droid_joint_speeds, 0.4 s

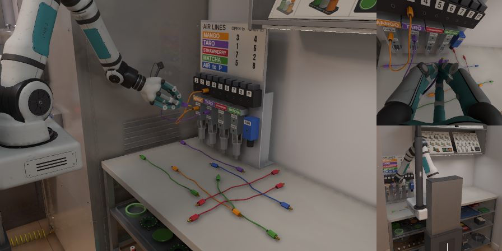R joints -30 18 128 -102 46 -96, 615 115 266, 80 -35 -49, -58 -66 -47, 5, tips 0 -12 148, 10 -3 147, 4 7 146, -7 10 148, -9 -3 147. Torso joints 764. Base. Camera -84 -932 594, 55 77 -32, 81 -58 0

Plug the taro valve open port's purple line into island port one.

[-0.01, -0.12, 0.04, -0.79, -0.23, 0.21, 1.00, 0.000, 0.000, 0.000, 0.000, 0.000, 0.000, 0.000, 0.000, 0.000, 0.007, -0.010, -0.007, 0.000, 0.000, 0.000, 0.000, 0.000, 0.000, 0.000]
